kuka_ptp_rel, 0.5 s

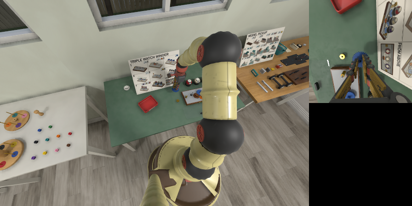R joints 5 18 34 89 0 39 77, 596 -51 89, 0 0 -100, 99 15 0, 13. Torso joints 254. Base. Camera 43 186 886, 47 -5 -88, -9 -100 0

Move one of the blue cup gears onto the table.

PTP_REL {A1 -0.01, A2 3.06, A3 1.82, A4 -0.91, A5 0.02, A6 -4.00, A7 -0.01}
GRIP(8.8)
